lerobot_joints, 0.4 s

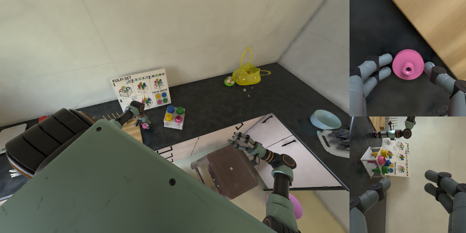R joints 14 12 65 101 -95 -101, 478 -103 251, 0 100 0, 0 0 100, 52, tips 0 -35 146, 12 34 147, -12 34 147. L joints -4 33 74 35 -73 -94, 369 477 17, 0 0 -100, -9 100 0, 49, tips 0 33 146, 12 -32 146, -12 -34 146. Torso joints 939. Base. Head 32 57. Camera 112 37 837, 46 29 -84, 53 -85 0
{"right_j1.pos": 13.8, "right_j2.pos": 11.9, "right_j3.pos": 65.0, "right_j4.pos": 100.7, "right_j5.pos": -94.9, "right_j6.pos": -100.8, "right_grip.pos": 42, "right_thumb_x.pos": 0.0, "right_thumb_y.pos": -35.3, "right_thumb_z.pos": 145.7, "right_index_x.pos": 11.5, "right_index_y.pos": 34.2, "right_index_z.pos": 146.7, "right_middle_x.pos": -11.5, "right_middle_y.pos": 34.3, "right_middle_z.pos": 147.0, "left_j1.pos": -4.0, "left_j2.pos": 33.4, "left_j3.pos": 73.9, "left_j4.pos": 35.3, "left_j5.pos": -72.8, "left_j6.pos": -94.3, "left_grip.pos": 39, "left_thumb_x.pos": 0.0, "left_thumb_y.pos": 33.5, "left_thumb_z.pos": 145.6, "left_index_x.pos": 11.5, "left_index_y.pos": -31.8, "left_index_z.pos": 146.4, "left_middle_x.pos": -11.5, "left_middle_y.pos": -34.3, "left_middle_z.pos": 146.5, "t1.pos": 938.7, "forward.pos": 0.0, "left.pos": 0.0, "turn_left.pos": 0.0, "pan.pos": 31.9, "tilt.pos": 57.0}

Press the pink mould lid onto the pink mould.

{"right_j1.pos": 13.8, "right_j2.pos": 11.9, "right_j3.pos": 65.0, "right_j4.pos": 100.6, "right_j5.pos": -94.9, "right_j6.pos": -100.8, "right_grip.pos": 42, "right_thumb_x.pos": 0.0, "right_thumb_y.pos": -35.6, "right_thumb_z.pos": 145.7, "right_index_x.pos": 11.5, "right_index_y.pos": 34.5, "right_index_z.pos": 146.8, "right_middle_x.pos": -11.5, "right_middle_y.pos": 34.5, "right_middle_z.pos": 147.0, "left_j1.pos": -3.9, "left_j2.pos": 33.3, "left_j3.pos": 73.7, "left_j4.pos": 35.1, "left_j5.pos": -72.8, "left_j6.pos": -94.3, "left_grip.pos": 34, "left_thumb_x.pos": 0.0, "left_thumb_y.pos": 30.6, "left_thumb_z.pos": 145.6, "left_index_x.pos": 11.5, "left_index_y.pos": -30.7, "left_index_z.pos": 146.5, "left_middle_x.pos": -11.5, "left_middle_y.pos": -27.2, "left_middle_z.pos": 146.5, "t1.pos": 938.5, "forward.pos": 0.0, "left.pos": 0.0, "turn_left.pos": 0.0, "pan.pos": 31.9, "tilt.pos": 57.0}
